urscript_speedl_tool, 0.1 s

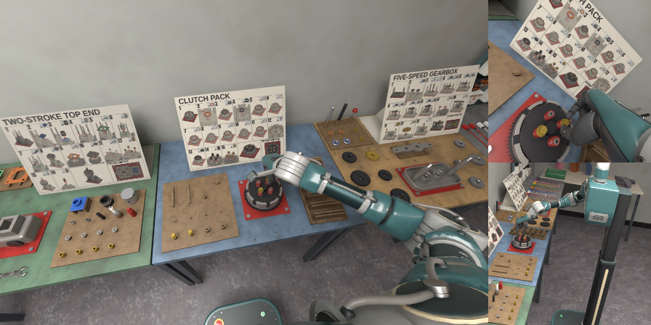R 85 624 402, 1 100 1, -23 0 97, 8, tips 16 31 125, 15 62 125, 7 45 63, -10 43 56, -22 41 51. Base. Head -11 53. Camera 1528, 0 80 60, 100 0 0

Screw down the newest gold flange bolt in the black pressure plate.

speedl(in_tool([0.006, -0.003, 0.005, -0.02, 0.00, -1.70]), a=5)
rq_move(230)
set_thumb([0.000, 0.000, 0.000])
set_index([0.000, 0.000, 0.000])
set_middle([0.000, 0.005, 0.020])
set_ring([0.001, -0.021, 0.016])
set_little([0.001, -0.020, 0.020])
set_base([0.000, 0.000, 0.00])
set_head([0.00, 0.00])
